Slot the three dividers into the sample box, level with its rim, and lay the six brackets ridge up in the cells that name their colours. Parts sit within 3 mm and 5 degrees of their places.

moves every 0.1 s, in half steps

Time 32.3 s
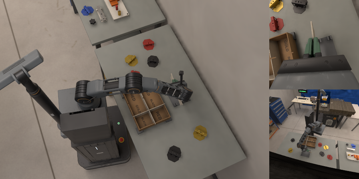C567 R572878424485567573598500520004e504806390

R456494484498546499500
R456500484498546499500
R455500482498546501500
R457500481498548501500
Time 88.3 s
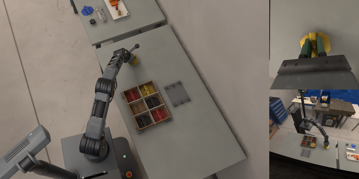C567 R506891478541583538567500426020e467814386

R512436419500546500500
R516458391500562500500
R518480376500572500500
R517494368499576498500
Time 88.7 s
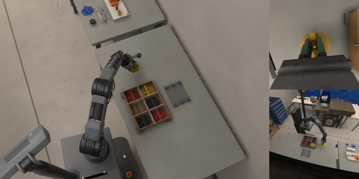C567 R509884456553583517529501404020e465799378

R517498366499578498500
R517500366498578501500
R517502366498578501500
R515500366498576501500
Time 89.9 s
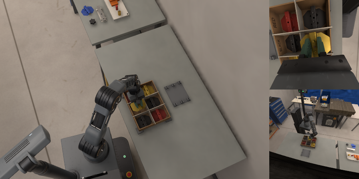C567 R515884383523582448408500460020e474782358

R500514487
R501510496
R499504498
hold
hold
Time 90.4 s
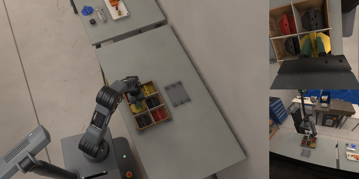C567 R515886382522582448408500461020e475782359

R500504500500502500500
R500512500
R500526500
R501538502
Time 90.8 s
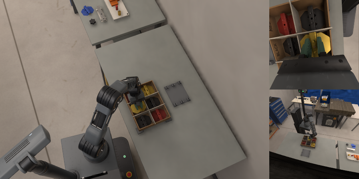C567 R515889382521582447407500462020e476784360

R501544502
R502544501
R500538500
R499530498
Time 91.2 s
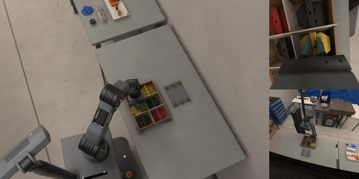C567 R516897382522582447407500462020e479789365

R500518500
R500510500502500499512
hold
hold
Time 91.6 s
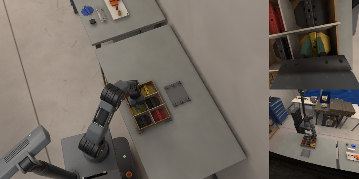C567 R516900382522583448407500462020e479790365

hold
hold
hold
hold
hold
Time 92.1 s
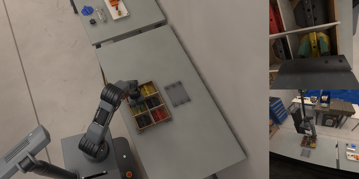C567 R516900382522583448407501462032e479790366

R500492500
R500482500
R500460500
R499438502498500501509
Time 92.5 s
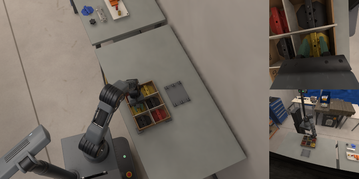C567 R516896382522582448407501462032e478788364

R493418519496500499500
R484408538491500497540
R473406564483500492540
R466410583476500490540
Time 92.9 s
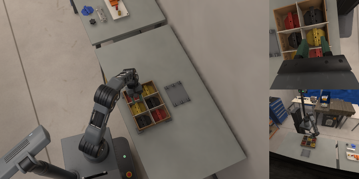C567 R512876392525577441408501462043e472783361

R463426588476500490540
R466446581479502492540
R477470555486502494538
R488488529491500497500
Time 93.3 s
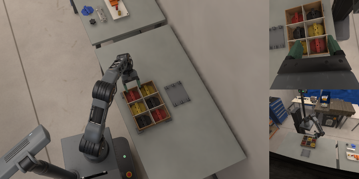C567 R506866406528568432407500462079e468789370

R497498509
hold
hold
R500502500
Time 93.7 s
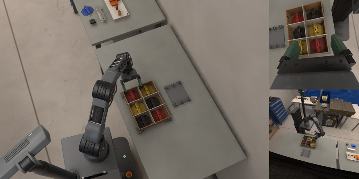C567 R506866407528567431407500462094e468791371

hold
hold
hold
hold
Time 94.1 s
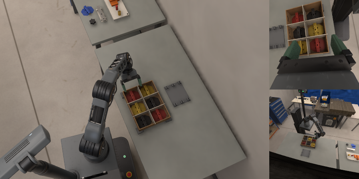C567 R506866407528567431407500462094e468791371

hold
hold
hold
hold
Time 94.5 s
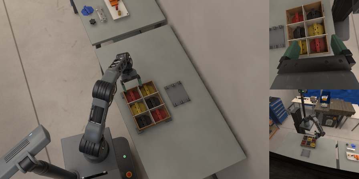C567 R506866407528567431407500462094e468791371

done
